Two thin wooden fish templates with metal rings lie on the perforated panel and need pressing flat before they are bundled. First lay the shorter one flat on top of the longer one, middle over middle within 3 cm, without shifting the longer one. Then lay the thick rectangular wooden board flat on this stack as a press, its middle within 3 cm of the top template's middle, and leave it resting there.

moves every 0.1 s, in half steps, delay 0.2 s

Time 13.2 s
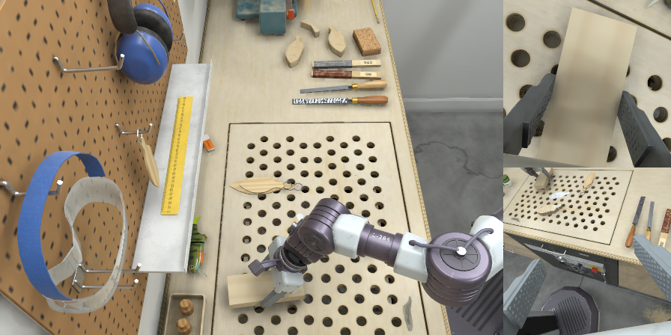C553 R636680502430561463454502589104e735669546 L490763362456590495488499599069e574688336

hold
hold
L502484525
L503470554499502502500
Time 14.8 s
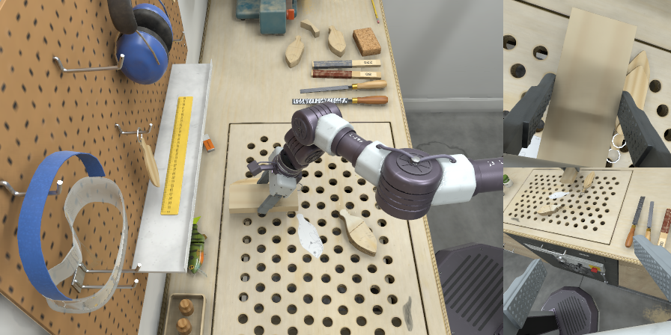C553 R636680503430561463455502589104e735669546 L490755419456590500500500600069e558676373

L504532552
L502536531502504501500
L503532514
L503524503
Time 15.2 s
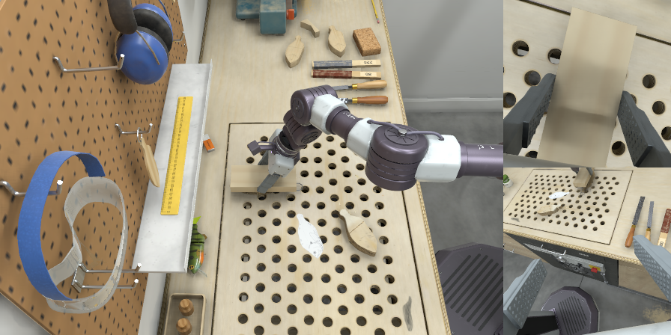C553 R636680503430561463455502589104e735669546 L490762436456590502503500600069e556680389

L503516499
L503510497
hold
L503498499
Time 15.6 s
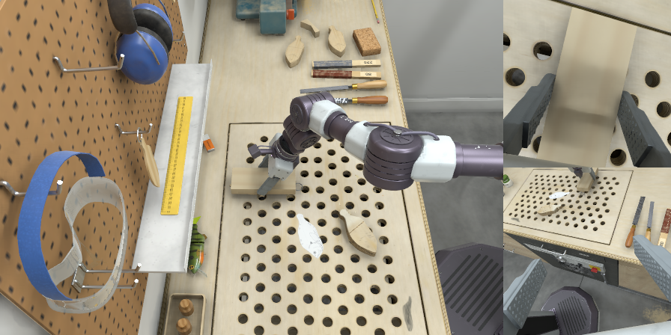C553 R636680503430561463454502589104e735669546 L490767437456590503504499600069e556682389

hold
hold
L503498499499500502515
hold
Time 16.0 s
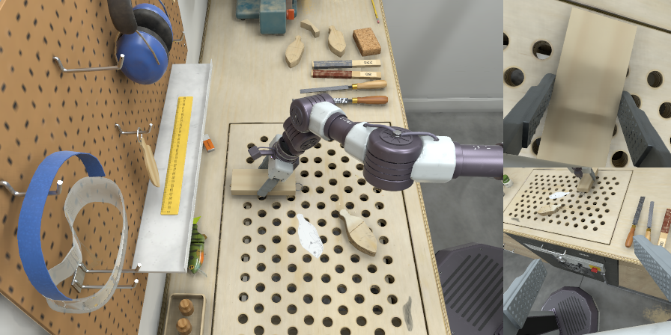C553 R636680503430561463455502589104e735669546 L490768437456590503504499600069e556682389

hold
hold
L503494499
L503480499
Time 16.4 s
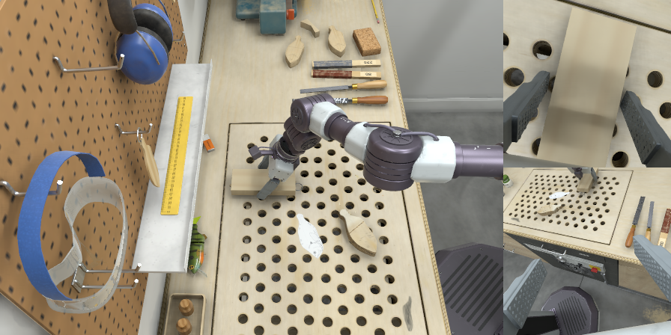C553 R636680503430561463454502589104e735669546 L490768437455589502504500600084e556683389

L504462500500500500520e501478507
L512442498e503464503
L520428500
L534420497
